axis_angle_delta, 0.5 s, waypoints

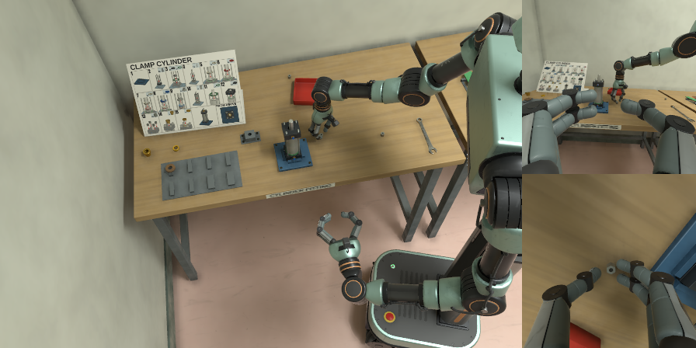R 521 -361 879, 0 0 -100, 62 79 0, 21, tips 0 -20 146, 12 19 147, -12 18 147. L 422 94 1080, 37 -92 11, -93 -37 0, 29, tips 0 24 129, 12 -23 131, -12 -23 131. Base. Camera 395 754 2317, 19 -52 -84, -97 -21 -9

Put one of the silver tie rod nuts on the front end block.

right position: -0.2 0.0 -0.9; rotation: -0.18 -0.92 0.36 0.1; gripper: 1.8; thumb: 0.0 0.1 0.0; index: 0.0 -0.1 0.0; middle: 0.0 -0.1 0.0
left gripper: 2.9; thumb: 0.0 0.0 0.0; index: 0.0 0.1 0.0; middle: 0.0 0.0 0.0
base: 0.0 0.0 0.0
